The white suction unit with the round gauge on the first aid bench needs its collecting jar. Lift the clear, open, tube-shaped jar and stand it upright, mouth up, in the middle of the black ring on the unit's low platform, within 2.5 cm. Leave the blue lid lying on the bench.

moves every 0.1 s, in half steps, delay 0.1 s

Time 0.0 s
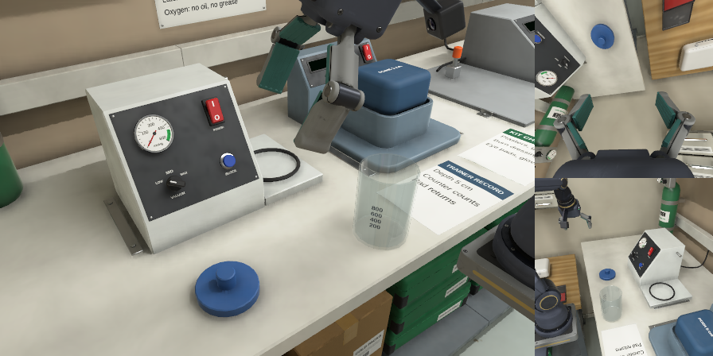C534 R503538328457590494528507404096e602483322

hold
R506506506503496497500
R516516517507492490500
R525526529512488483500
R532532537515484478500
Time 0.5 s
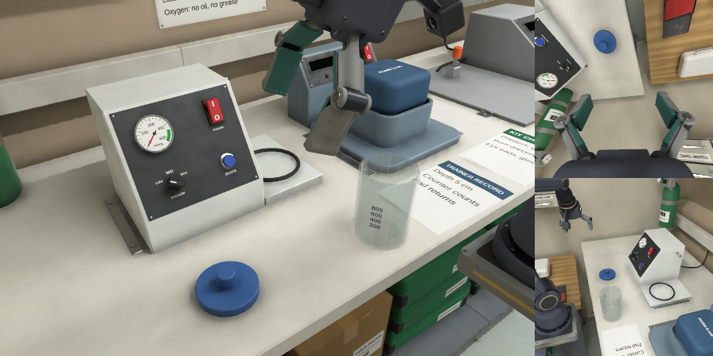C534 R506541332463593497534510406096e601483323

R538536541517482474500
R539538542518482474500
R537538543518482474500
R537538543518482474500
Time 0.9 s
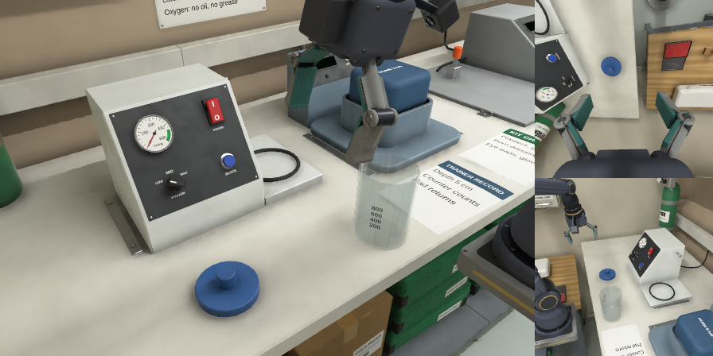C534 R514548339479598504547514413096e599482324

R538536541518482474500
R538536541518482474500
R535538542518482474500
R535538542518482474500
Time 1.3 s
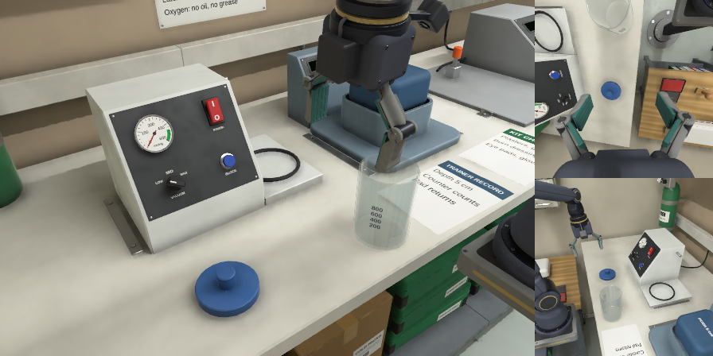C534 R522557349497599516562514423096e595481327

R535538542518482474500
R535538542518482474500
R536540540518482476500
R534540540518482476500
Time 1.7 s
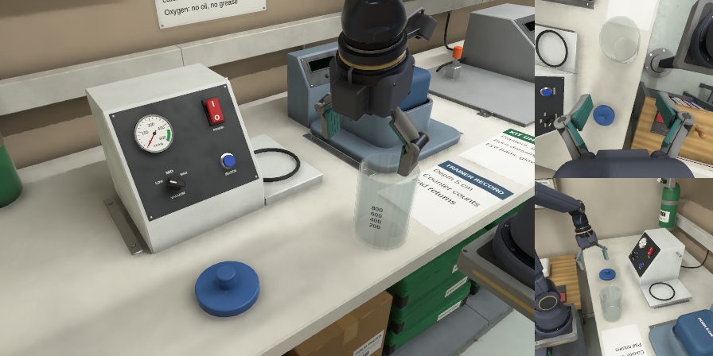C534 R530565358513595530574510434096e590480330

R531540541518482474500
R529540540518482474500
R525538535515484478500
R517530526512488483500
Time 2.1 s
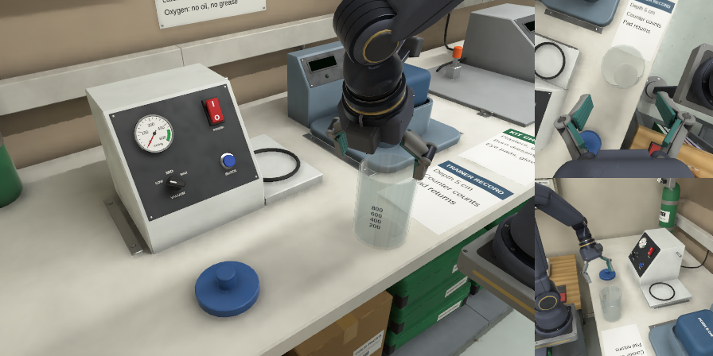C534 R536575367525586545584503446096e582479336

R510518516507492490500
R505508506
hold
hold
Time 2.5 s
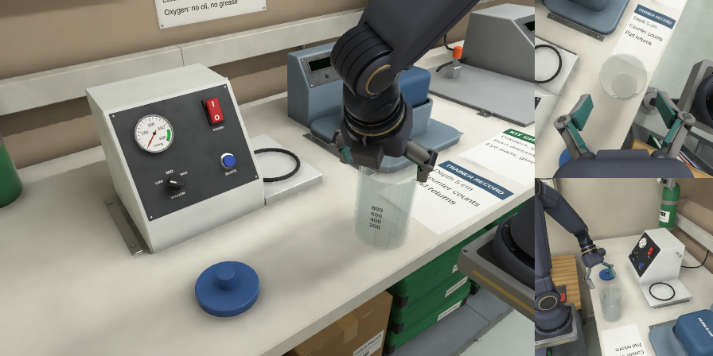C534 R538578370529582550587500450096e576480341

R507518513
R515536528
R519546533
R517546534500500500460
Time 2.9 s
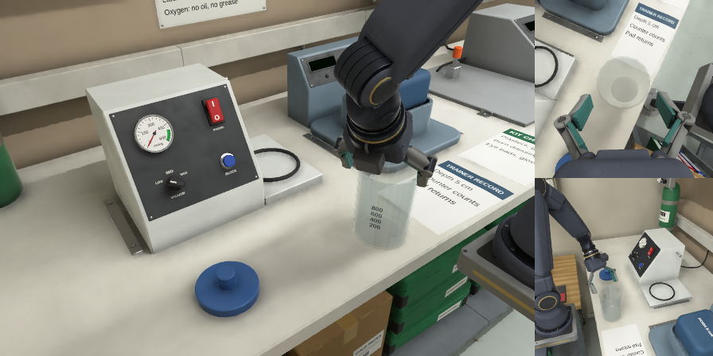C534 R541585375529582549587500450096e572480345

R514540529500500500460
R511528520500498500460
R505514510
hold
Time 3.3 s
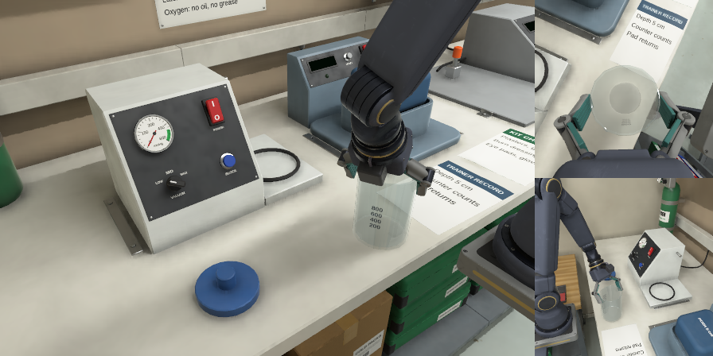C534 R543591379529582550587499450095e568482349

R502500501500500500460
R501500498500500500460
R500500500500500500460
R500500500500500500490
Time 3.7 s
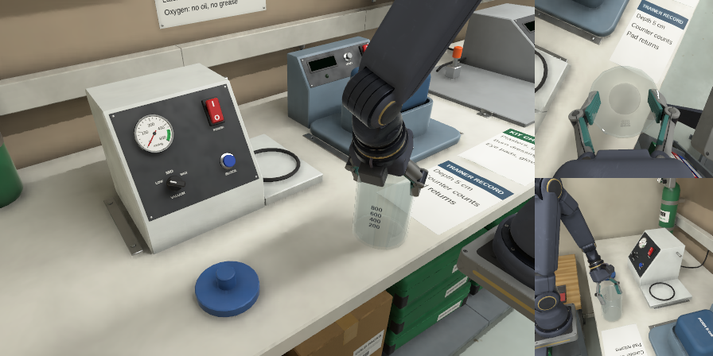C534 R543591379529582550587500450076e568482350

R500500500500500500490
R500496500500500500490
R500476500
R500456500
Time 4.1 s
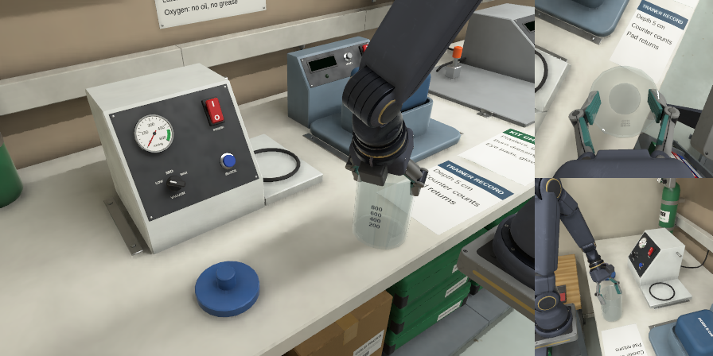C534 R543589380529582549587500451075e570481348

R500444500
R500446500
R500466500
hold
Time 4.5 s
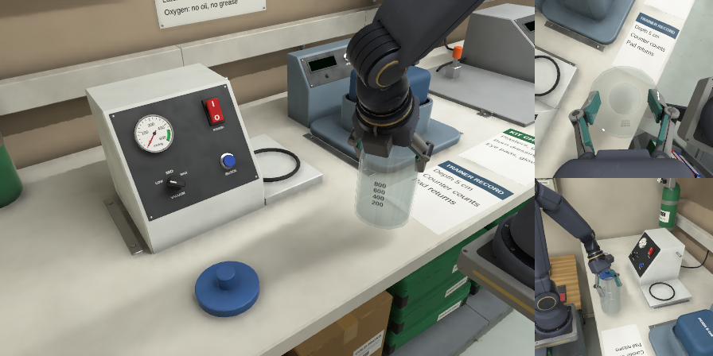C534 R543579379528582549587500450075e579479339

hold
R500500500
R497500501
R491498510500490500500
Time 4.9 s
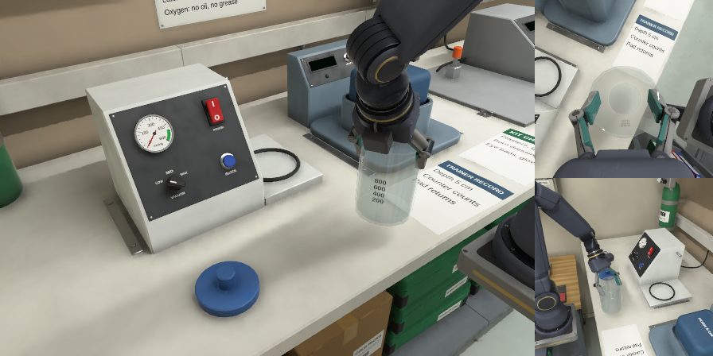C534 R543579380529582550587500450075e579479340

R481498519500480500500
R472500529502472501500
R466500536502464501500
R463500537499462502500
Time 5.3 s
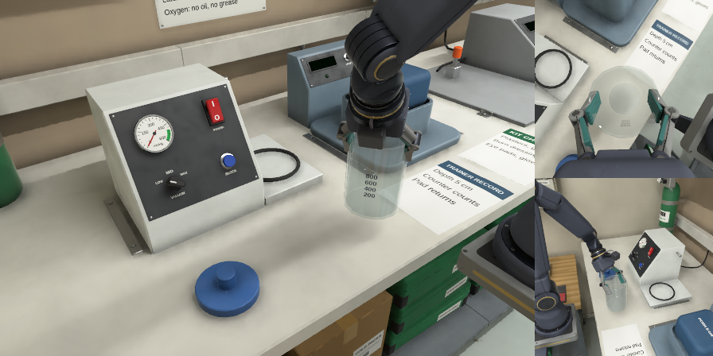C534 R539579385520582554594500466075e578479340

R463498537499462502500
R463498537500460500500
R462498536500460500500
R463498537502462501500
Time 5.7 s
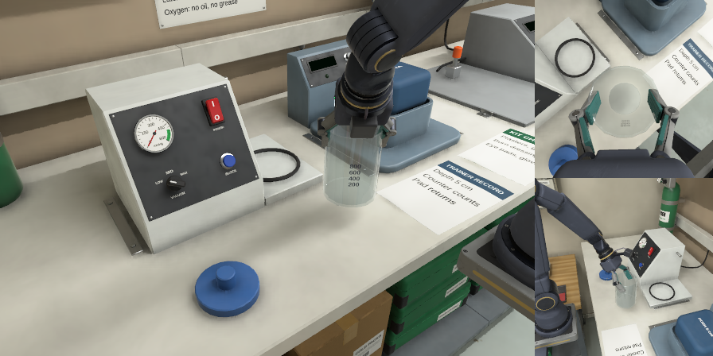C534 R530579394501582557600500498075e578480342

R463498539502462501500
R463498537500460500500
R463498537499460502500
R463498537499462502500
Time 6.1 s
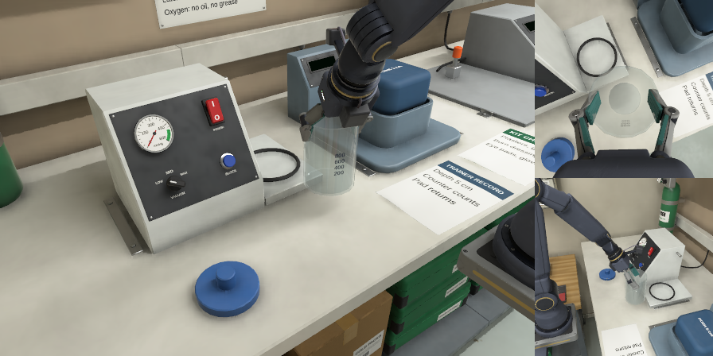C534 R522579402484582555596500528075e577480345

R463498537500462500500
R463500537502462501500
R463500537502462501500
R466502536500462500500
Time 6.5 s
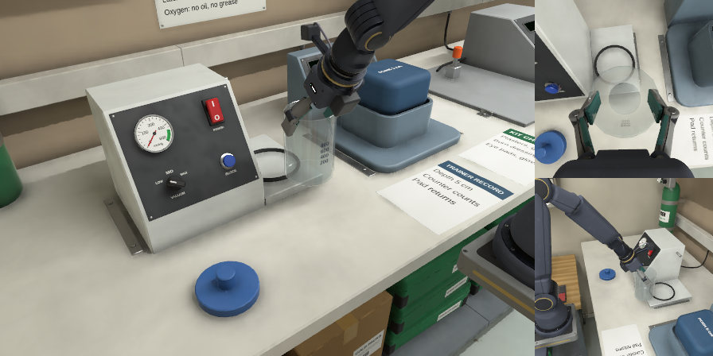C534 R514579411469582548584500554075e575481351

R466502536500460500500
R465502537500460500500
R466504536500462500500
R464506535500462500500
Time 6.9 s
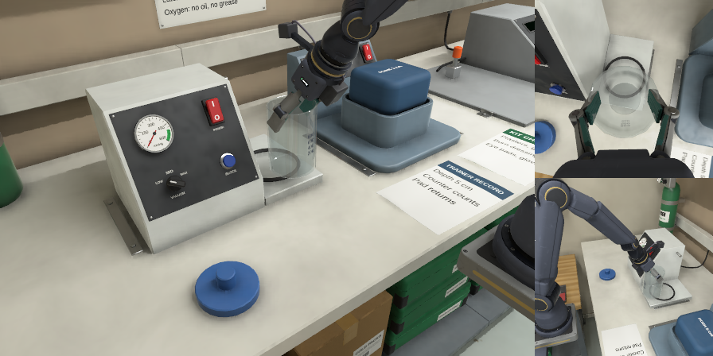C534 R506580419457582537565500576075e577484366

R466506536501462503500
R469506532501472503500
R472508529502484501500
R479508521
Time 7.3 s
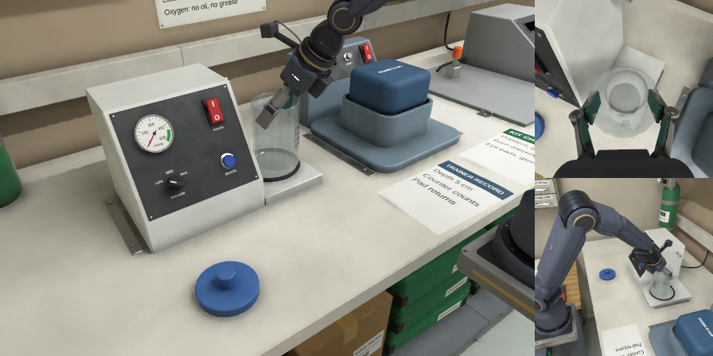C534 R500581425450582528548500588075e582490380

R485504514
R493502508500500500500
hold
hold
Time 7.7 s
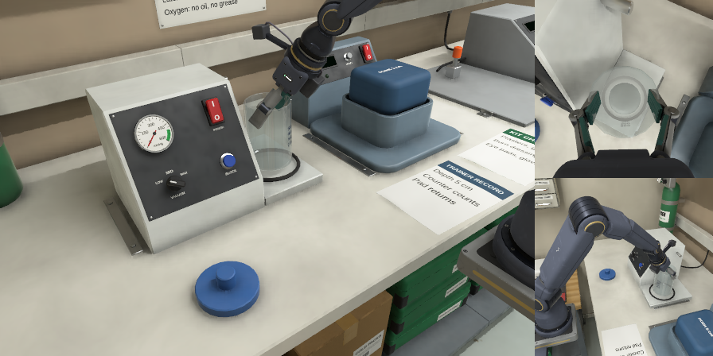C534 R497583428450582527547500588075e580493384

hold
R499508497
R499516497
R498518499
R498514499
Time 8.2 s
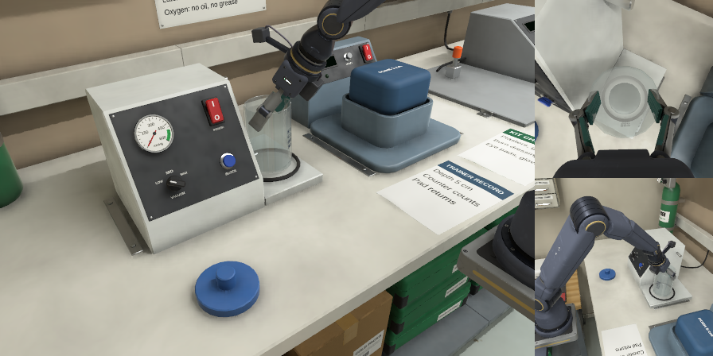C534 R497585428449582527547500588075e578494385

R501508498
hold
hold
R502502501
